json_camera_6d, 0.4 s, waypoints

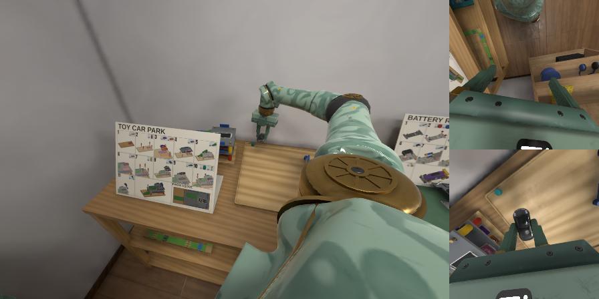R 185 -69 740, 2 78 63, 86 31 -41, 30. L -320 234 155, 1 78 62, -58 51 -63, 110. Base. Head -54 39. Camera 543, 0 -78 -62
{"right": {"position": [0.185, -0.069, 0.740], "rotation": [0.510, -0.550, 0.662, 0.860, 0.308, -0.406], "gripper": 0.030}, "left": {"position": [-0.320, 0.234, 0.155], "rotation": [0.814, 0.357, -0.459, -0.581, 0.511, -0.633], "gripper": 0.110}, "base": [0.000, 0.000, 0.000], "head": [-0.941, 0.672]}

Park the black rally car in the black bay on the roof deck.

{"right": {"position": [0.104, -0.093, 0.735], "rotation": [0.869, -0.322, 0.376, 0.495, 0.531, -0.688], "gripper": 0.020}, "left": {"position": [-0.320, 0.234, 0.155], "rotation": [0.808, 0.366, -0.461, -0.589, 0.504, -0.632], "gripper": 0.110}, "base": [0.000, 0.000, 0.001], "head": [-0.941, 0.672]}
